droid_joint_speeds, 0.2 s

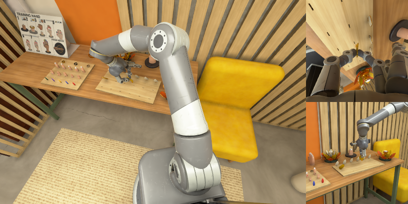R joints -1 51 43 82 -84 87 79, 673 195 107, 17 -36 -92, 67 -64 38, 0, tips 0 -12 175, 30 106 171, 0 8 178, -30 104 172. Torso joints 659. Base. Head -10 56. Camera 10 145 771, 55 -10 -83, -17 -98 0

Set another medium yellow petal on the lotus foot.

[0.25, -0.14, -0.15, 0.09, 0.28, 0.40, 0.35, 1.00, 0.000, 0.000, 0.000, 0.000, 0.000, 0.000, 0.000, 0.000, 0.000, 0.000, -0.007, 0.004, 0.001, 0.000, 0.000, 0.00, 0.00, 0.00]
